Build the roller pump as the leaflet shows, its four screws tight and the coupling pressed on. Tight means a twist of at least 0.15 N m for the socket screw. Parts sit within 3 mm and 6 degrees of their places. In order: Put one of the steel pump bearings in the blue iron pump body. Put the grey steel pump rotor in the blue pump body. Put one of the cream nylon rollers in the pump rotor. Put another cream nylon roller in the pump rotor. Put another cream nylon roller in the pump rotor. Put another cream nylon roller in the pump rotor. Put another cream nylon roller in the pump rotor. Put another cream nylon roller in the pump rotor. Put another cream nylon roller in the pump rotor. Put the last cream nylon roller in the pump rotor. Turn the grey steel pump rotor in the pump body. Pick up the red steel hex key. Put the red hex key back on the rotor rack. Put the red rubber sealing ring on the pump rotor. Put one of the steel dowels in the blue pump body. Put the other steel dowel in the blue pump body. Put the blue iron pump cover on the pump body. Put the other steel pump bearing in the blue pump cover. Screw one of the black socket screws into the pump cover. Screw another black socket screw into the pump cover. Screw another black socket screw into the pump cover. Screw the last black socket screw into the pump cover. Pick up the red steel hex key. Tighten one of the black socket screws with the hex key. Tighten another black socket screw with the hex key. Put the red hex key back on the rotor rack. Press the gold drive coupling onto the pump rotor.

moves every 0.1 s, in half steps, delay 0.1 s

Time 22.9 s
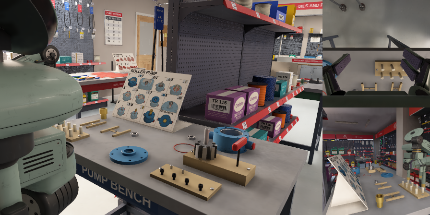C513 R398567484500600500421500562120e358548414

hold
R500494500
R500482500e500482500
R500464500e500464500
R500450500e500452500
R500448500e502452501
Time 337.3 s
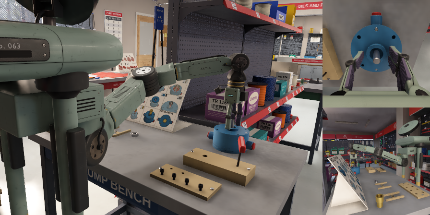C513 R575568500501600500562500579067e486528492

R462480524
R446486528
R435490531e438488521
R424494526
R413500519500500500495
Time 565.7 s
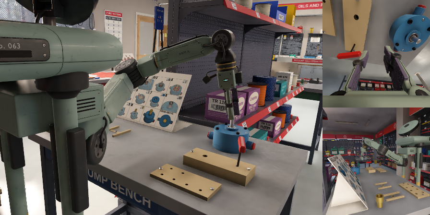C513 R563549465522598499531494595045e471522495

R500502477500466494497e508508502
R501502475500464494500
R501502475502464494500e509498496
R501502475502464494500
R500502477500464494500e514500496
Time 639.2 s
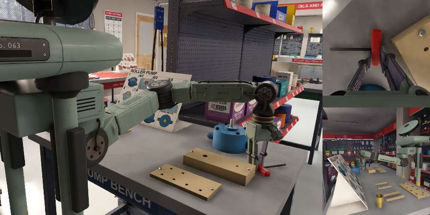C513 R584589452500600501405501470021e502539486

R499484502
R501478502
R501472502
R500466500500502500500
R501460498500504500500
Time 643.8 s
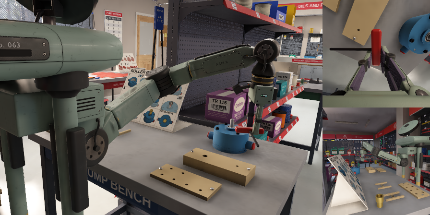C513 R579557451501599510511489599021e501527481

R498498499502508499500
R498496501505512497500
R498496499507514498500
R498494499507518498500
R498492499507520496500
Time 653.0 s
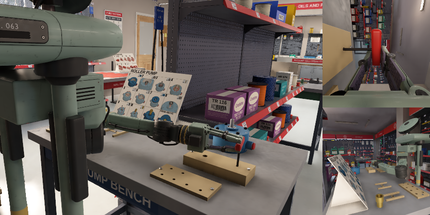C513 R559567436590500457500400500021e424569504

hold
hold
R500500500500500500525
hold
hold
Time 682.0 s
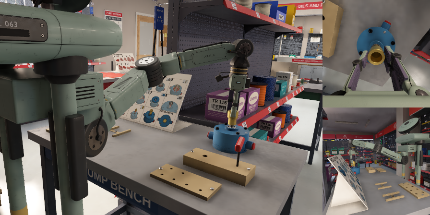C513 R575556500497600502519499598041e490519489

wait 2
R500512500
hold
R500514500
R500516500
R500518500
R500518500
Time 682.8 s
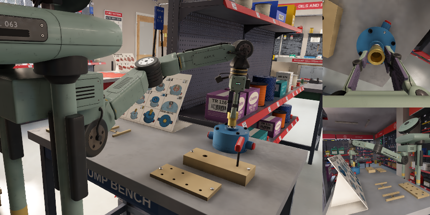C513 R575557500497600501519499598041e490520489

R500520500
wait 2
R500522500
hold
R500524500
hold
R500526500
R500526500
R502524501
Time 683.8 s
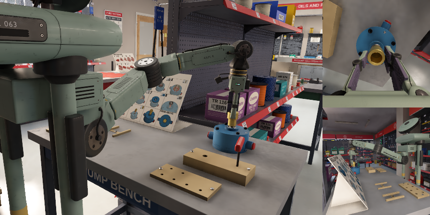C513 R575558500497600502519499598041e489520490

hold
hold
R502516501
R502512501499500502505
R502508501
R500504500499500502515
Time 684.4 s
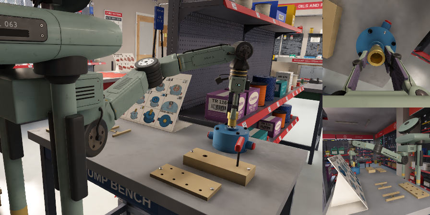C513 R575558500497600501519499598041e490520489

R500502500500500500503
R500498500500500500506
R500496500
R502498501500500500507
hold
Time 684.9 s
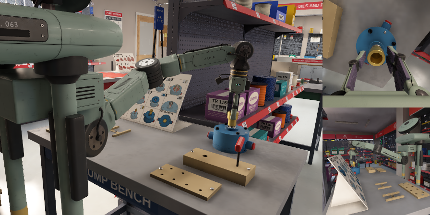C513 R575558500496600501519500598055e490520489

R500498500
R500496500
R500494500
R498490499499500498500
R498484499
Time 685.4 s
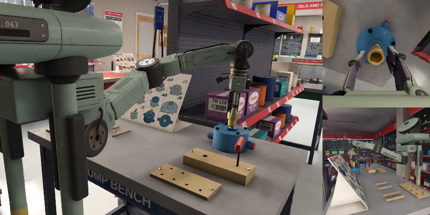C513 R575557500497600501519500598055e490520489

R500480500499500498500
R502478499499500496496
R500480500499500496500e495486496
R498484499
R500490500
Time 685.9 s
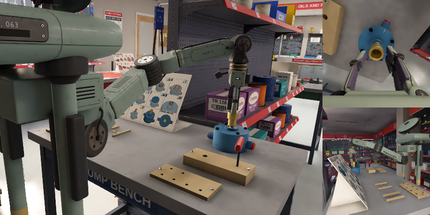C513 R574551500500600500519500598051e489517488

hold
hold
R500502500500500500488
R500500500
hold
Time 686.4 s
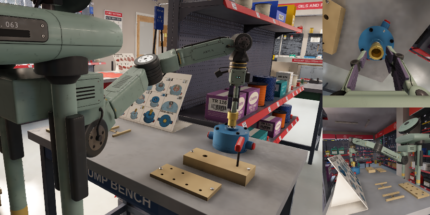C513 R575551500500600500519500598039e489517488

hold
R500500500500500500491
hold
R498498499
hold
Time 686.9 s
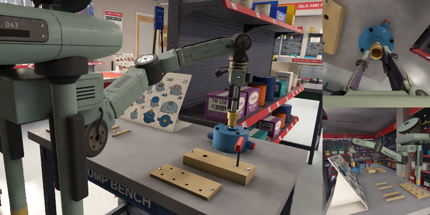C513 R575551500500600500519500598030e489517488

R500500500
R500502500500500500496
R500500500
hold
hold
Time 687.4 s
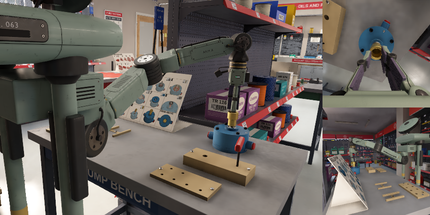C513 R574551500500600500519500598026e489517488

hold
R502502499
hold
R502506501
R500508500
R500508500
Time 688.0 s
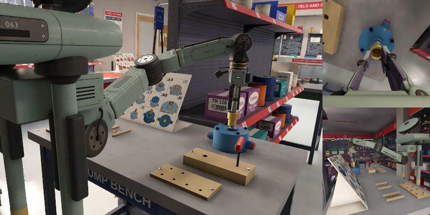C513 R575552499500600500519500598026e489518488

R500506500
R500506500
R499508502
R499510502
R500512500
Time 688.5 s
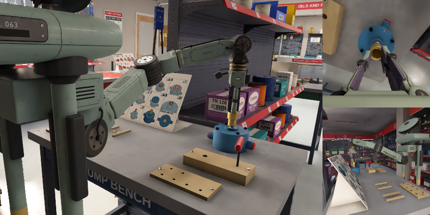C513 R575552499500600500519500598026e489518489

R500516500
R500518500
R499522502
R499526502
R499528502
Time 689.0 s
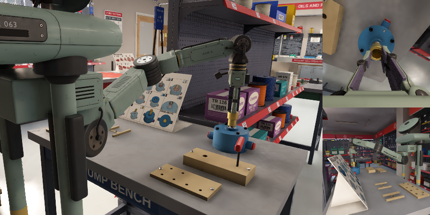C513 R575552499501600501519499598026e488518489

R502532501
R502534501
hold
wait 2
R501530502
R501526502
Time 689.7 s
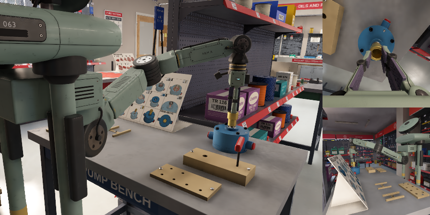C513 R575553499501600501519499598026e489519489

R501518502
R502508501
R500498500498500501505
R498484499e500486494
R492470498500500500509
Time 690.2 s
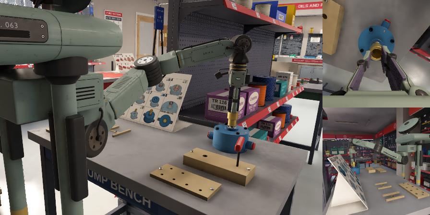C513 R575552499500600500519500598027e489518488

R483464493
R475468493500500500509
R465472492500498500500
R458476488500494500512
R453488484498486499500
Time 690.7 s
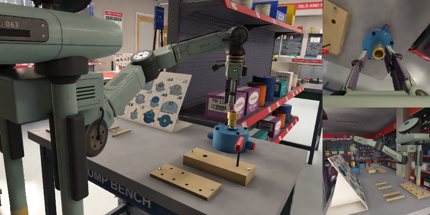C513 R568544498500600500518499598045e482513490

R447496482498482501511e444484515
R447500482499482502500
R449500481499480502511
R449500481498480501500e452502515
R449500483498482499509e455512518
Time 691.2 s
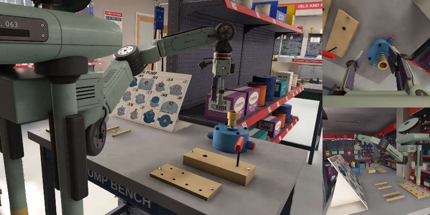C513 R555543493500600500501500600068e467510493

R453500484500484500500
R458502488499484502506
R462500489498486501500
R465500490498488501503
R469500491500490500500
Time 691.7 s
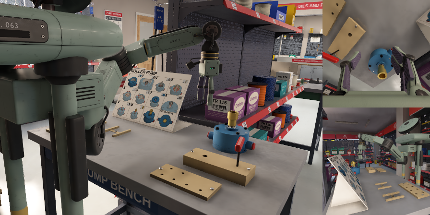C513 R543543489501600500487500599080e456511496

R476500491500492500500
R481500494499492502500
R487500496499494502503
R490502497
R494502498
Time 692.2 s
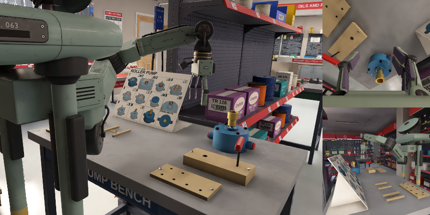C513 R537543487500600500480500598085e452510496

hold
R499500502500498500500
hold
R500500500
hold
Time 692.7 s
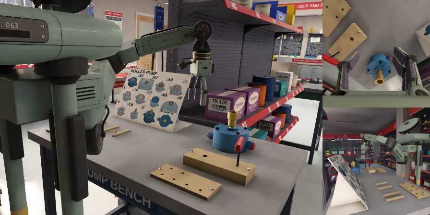C513 R537543487500600500479500598085e451510496

hold
hold
hold
hold
hold
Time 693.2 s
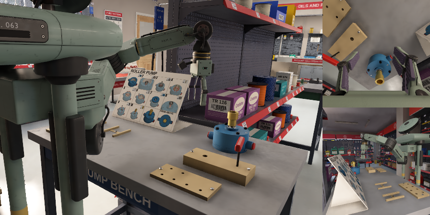C513 R537543487500600500479500598085e451510496

hold
hold
hold
hold
hold
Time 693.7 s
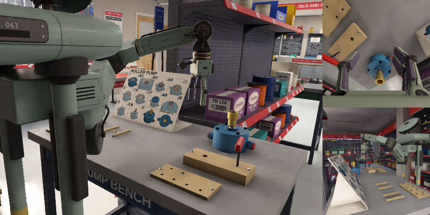C513 R537543487500600500479500598085e451510496

done
